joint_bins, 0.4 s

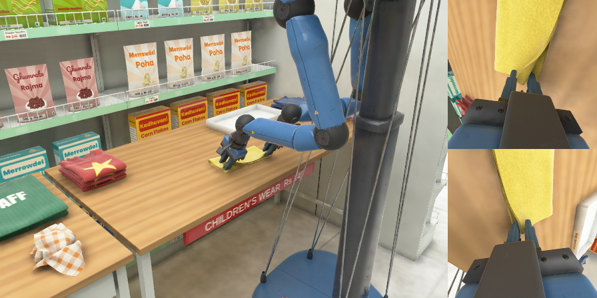R joints -62 -17 109 -30 -83 -17, 312 -13 831, 51 -9 -86, 84 -14 52, 14. L joints -1 -30 118 6 -57 -101, 361 194 831, 52 -9 -85, -84 14 -53, 25. Torso joints 737. Base. Camera -518 1152 1454, 62 -67 -40, -74 -68 -1

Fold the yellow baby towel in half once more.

129 128 137 134 120 122 86 126 131 135 125 112 132 98 128 128 128 128
